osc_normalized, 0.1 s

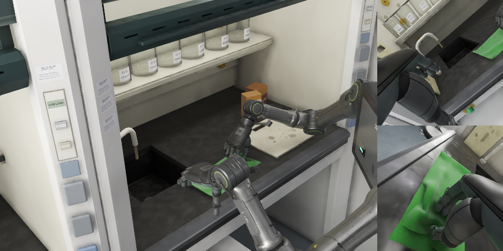R 552 -389 18, 1 1 -100, 63 78 2, 32, tips 18 28 147, 25 77 149, 5 78 149, -15 78 145, -33 81 130. L 686 203 279, 15 -20 -97, -55 80 -25, 114, tips 18 13 147, 25 -124 148, 5 -125 149, -15 -125 145, -33 -123 122. Camera 622 1296 1117, 8 -88 -47, -100 -7 -5

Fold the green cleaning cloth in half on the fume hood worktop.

[-0.003, -0.003, 0.000, 0.000, 0.000, 0.000, 0.10, 0.000, -0.023, -0.002, 0.000, 0.018, 0.000, 0.000, 0.017, 0.000, 0.000, 0.019, 0.000, 0.000, 0.019, 0.000, 0.000, 0.000, 0.000, 0.000, 0.000, 0.000, -1.00, 0.000, 0.000, 0.000, 0.000, 0.000, 0.000, 0.000, 0.000, 0.000, 0.000, 0.000, 0.000, 0.000, 0.000, 0.000]
